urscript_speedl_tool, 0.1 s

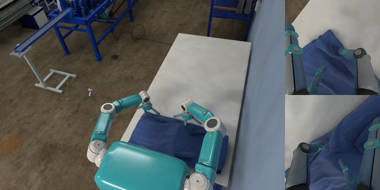R 187 1307 910, 5 99 13, -39 14 -91, 47, tips 0 -30 123, 95 0 110, 0 30 123, -96 0 108. L -99 1352 1052, 6 99 13, 38 -14 91, 42, tips 0 28 123, 93 0 111, 0 -27 123, -93 0 111. Base. Camera 1425, -8 74 67, 99 11 0

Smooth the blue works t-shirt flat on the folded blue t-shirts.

speedl(in_tool([-0.001, 0.017, 0.092, -0.08, 0.02, 0.05]), a=5) # right
rq_move(160) # right
set_thumb([0.000, 0.000, 0.000]) # right
set_index([0.000, 0.000, 0.000]) # right
set_middle([0.000, 0.000, 0.000]) # right
set_ring([0.000, 0.000, 0.000]) # right
speedl(in_tool([0.007, -0.020, 0.091, 0.00, -0.01, 0.04]), a=5) # left
rq_move(170) # left
set_thumb([0.000, 0.000, 0.000]) # left
set_index([0.000, 0.000, 0.000]) # left
set_middle([0.000, 0.000, 0.000]) # left
set_ring([0.000, 0.000, 0.000]) # left
set_base([0.000, 0.000, 0.00])
